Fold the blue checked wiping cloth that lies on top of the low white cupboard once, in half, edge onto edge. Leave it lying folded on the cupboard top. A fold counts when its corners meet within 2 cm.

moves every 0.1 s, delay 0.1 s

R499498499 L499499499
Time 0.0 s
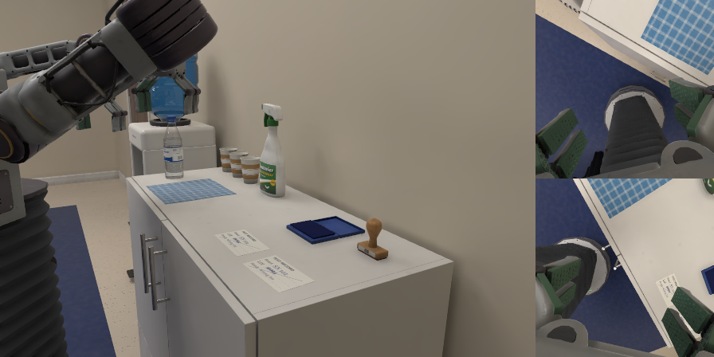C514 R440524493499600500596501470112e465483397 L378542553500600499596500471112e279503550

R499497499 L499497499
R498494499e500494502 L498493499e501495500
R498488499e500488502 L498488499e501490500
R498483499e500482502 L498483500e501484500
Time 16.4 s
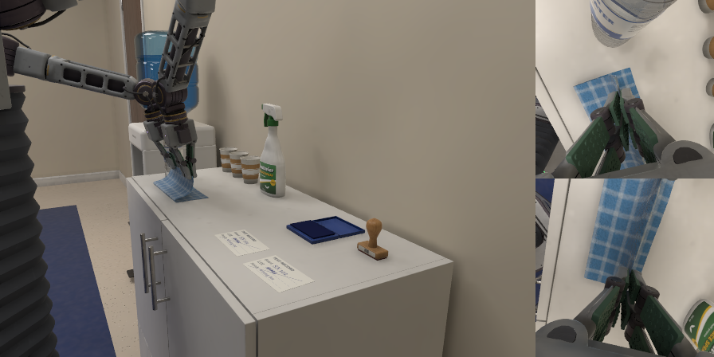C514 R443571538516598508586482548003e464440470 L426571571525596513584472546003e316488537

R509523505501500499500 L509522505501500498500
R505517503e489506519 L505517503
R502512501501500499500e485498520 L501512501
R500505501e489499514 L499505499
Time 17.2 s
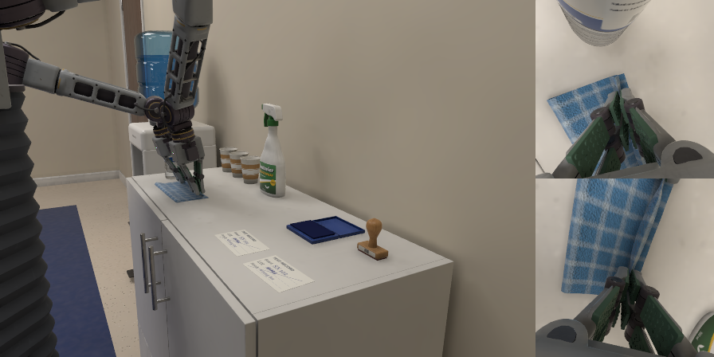C514 R447582541517598510586480547003e459444479 L431582574526595514584470546003e328495525

hold
hold
L495496498
L495496497
hold
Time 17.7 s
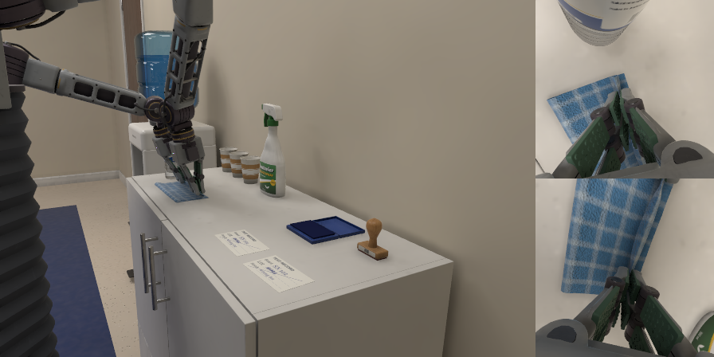C514 R448582541517598510586480547003e459444479 L431582574526595514584470546003e327495525

hold
hold
R499497499500500500533 L498496498500500500533
R499495499 L497494499
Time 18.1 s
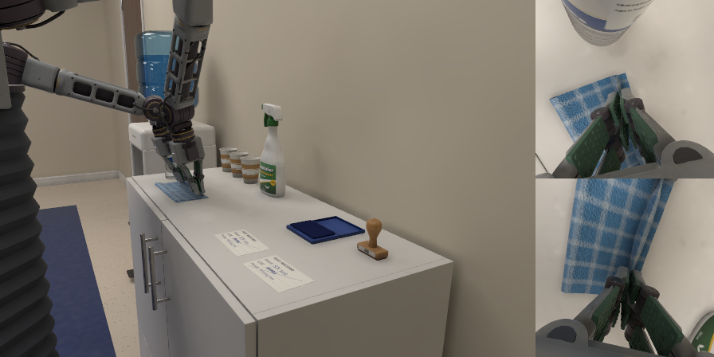C514 R447582541517598510586480547003e459444479 L430582574526595514584470546003e326495526

R499493499e503502497 L497492499
R498491499e506504494 L497490498
R497484498e509503489 L496483497
R496477497e508496487 L494476497
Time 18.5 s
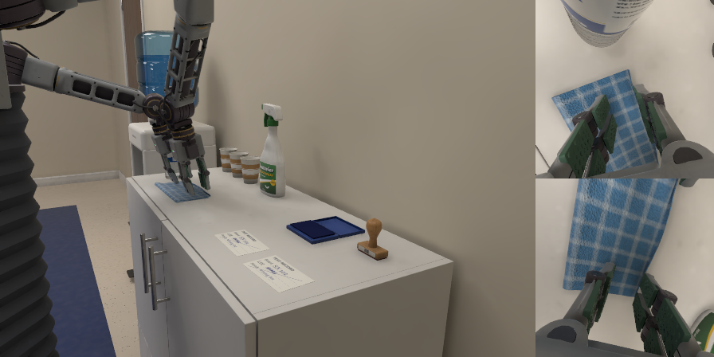C514 R447580541517598510586480547036e460444477 L430580573526595514584470546036e325494527

R492471493e505487486 L490471496
R488468491e502485488 L485467495
R483468487e501483487 L477467495499500501500
R477468481499500501500e502484485 L468467495498500502500
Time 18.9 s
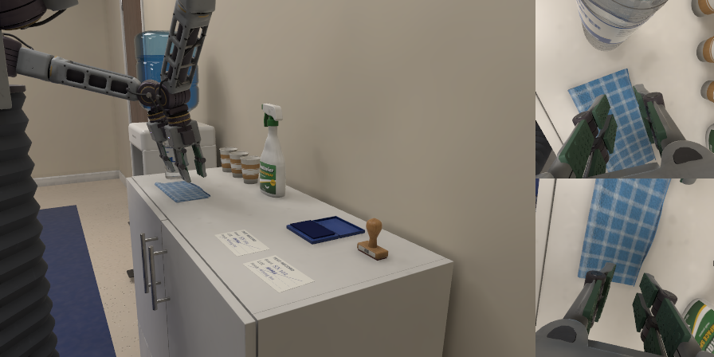C514 R445571539517598510586480548036e463438470 L428570573526595515584470546036e317488536

R472470476e502485484 L461470495497500503500
R471475475498500502500 L458475495497500505500
R473482476498500502500 L460481496497500505500
R479488481498500502500 L469486497497500504500
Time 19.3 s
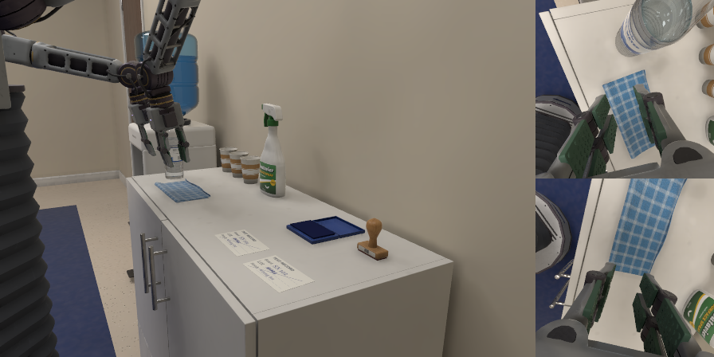C514 R434557530515598509586482548036e464431462 L412556571522597513585474547036e301480546

R486493488 L480493497497499504500
R494496495 L491497499
hold
R499499499
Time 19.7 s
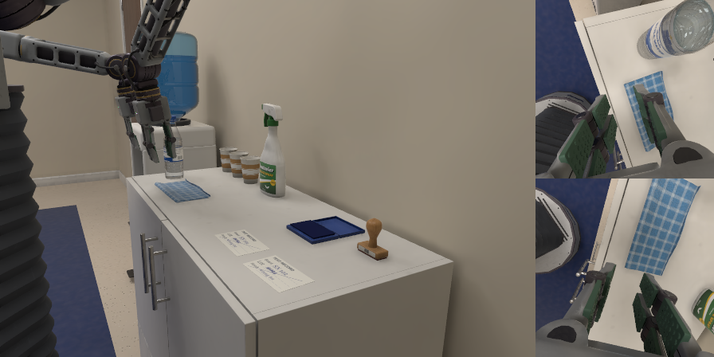C514 R427554525514599508586484548036e464428460 L403553570518598510585479548036e294477549

hold
hold
hold
L499499499
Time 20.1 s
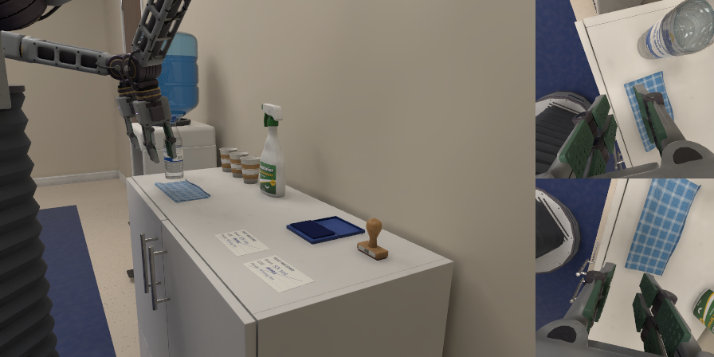C514 R428554525513599508586485548036e464428460 L403553570517598510585480548036e294477549

hold
hold
R498498499
hold
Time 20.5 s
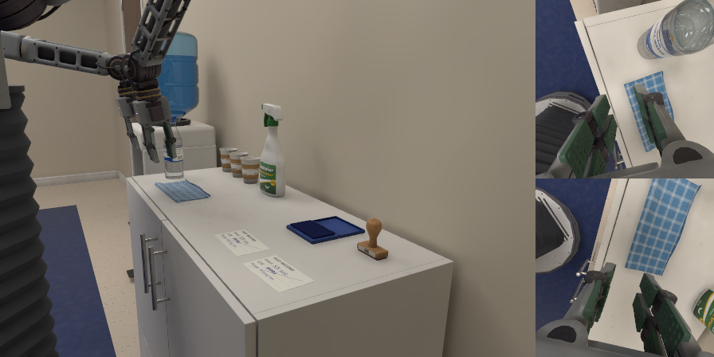C514 R428554525513599508586485548036e464428460 L403553570517598510586480548036e294477549

hold
hold
R499499499
hold
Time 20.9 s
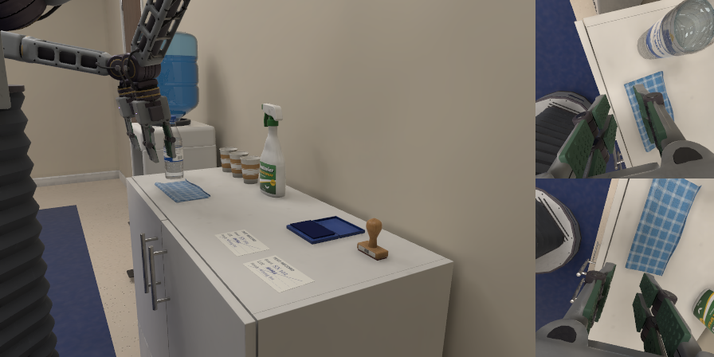C514 R427553525513599508586485548036e464428460 L403553570517598510586480548036e294477549

hold
hold
hold
hold
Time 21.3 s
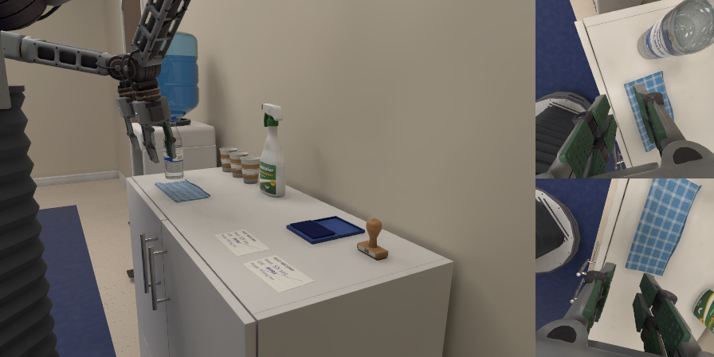C514 R427554525513599508586485548036e464428460 L403553570517598510586480548036e294477549

done
